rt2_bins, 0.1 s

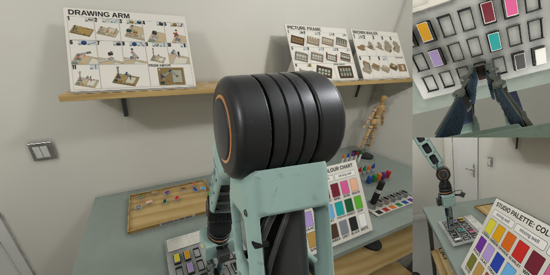R 355 -47 42, 7 -1 -100, 0 -100 1, 18. Base. Camera 8 105 667, 87 -30 -39, -33 -95 0

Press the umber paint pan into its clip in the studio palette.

0 128 128 131 128 128 128 240 128 128 128
